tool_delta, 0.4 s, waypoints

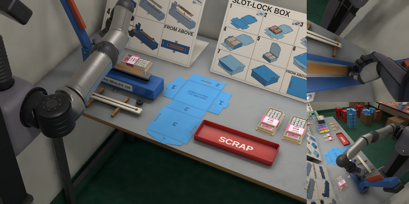R -216 1140 1535, -1 100 0, -92 -1 -40, 17, tips 14 25 104, 21 54 105, 4 55 105, -8 36 46. Camera 1239, -2 67 75, 100 3 0

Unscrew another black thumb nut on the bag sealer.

R499503497501500500504t500497500i501502500m501503500r500500500
